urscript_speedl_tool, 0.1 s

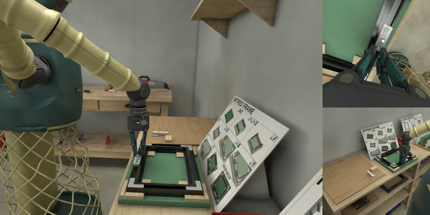R -79 362 745, 0 100 0, -100 0 -7, 13. Camera 1294, 1 25 97, 100 -3 0

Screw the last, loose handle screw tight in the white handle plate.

speedl(in_tool([0.002, 0.037, 0.001, 0.02, -0.01, -1.94]), a=5)
rq_move(225)
